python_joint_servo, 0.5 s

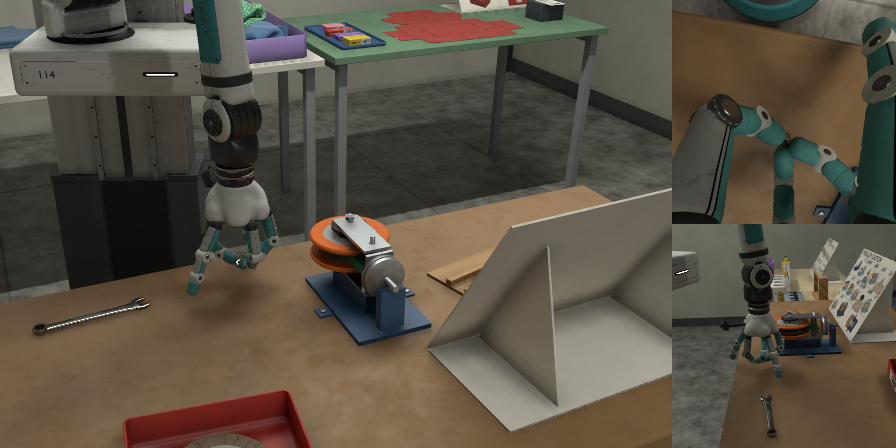R joints -46 44 130 0 6 -22, 309 261 27, 0 0 -100, 37 93 0, 9, tips 0 -12 132, 94 -30 143, 7 10 132, -8 10 133, -97 -31 141. Torso joints 861. Camera 1439 381 664, -89 3 -45, 3 100 1
arm.servo_j([-0.807, 0.763, 2.261, -0.003, 0.113, -0.379])
arm.gripper.move(0.009)
arm.move_thumb(0.000, -0.012, 0.132)
arm.move_index(0.094, -0.030, 0.143)
arm.move_middle(0.007, 0.010, 0.132)
arm.move_ring(-0.008, 0.010, 0.133)
arm.move_little(-0.097, -0.031, 0.141)
torso.move(0.861)

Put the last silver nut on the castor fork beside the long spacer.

arm.servo_j([-0.804, 0.690, 2.293, -0.001, 0.155, -0.383])
arm.gripper.move(0.000)
arm.move_thumb(0.000, -0.010, 0.131)
arm.move_index(0.094, -0.030, 0.142)
arm.move_middle(0.006, 0.009, 0.131)
arm.move_ring(-0.006, 0.008, 0.131)
arm.move_little(-0.094, -0.031, 0.143)
